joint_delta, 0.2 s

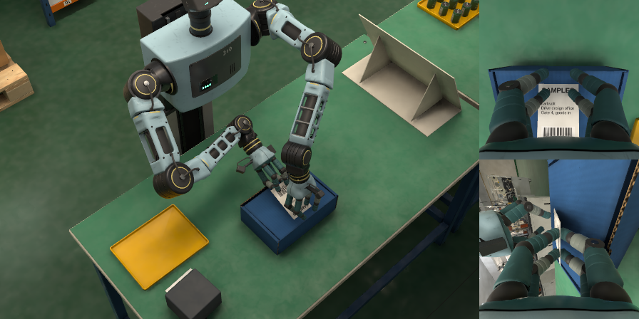R joints 57 21 -105 119 -12 -100 -78, 430 -14 919, 89 0 -46, -46 -1 -89, 0, tips 19 -4 131, 19 5 131, -19 5 130, -19 -4 131. L joints 106 -1 -130 76 -78 52 -17, 539 -16 913, 25 0 -97, 0 -100 0, 30, tips 18 23 131, 19 -23 131, -19 -23 131, -19 23 131. Torso joints 735. Base. Camera 1193 -817 2500, -46 39 -80, 65 76 -1

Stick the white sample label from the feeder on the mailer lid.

R501500501501502500499500t500522487i500461467m500465471r500535472 L492502500499491498503499t500500500i500500500m500500500r500500500 B500500500
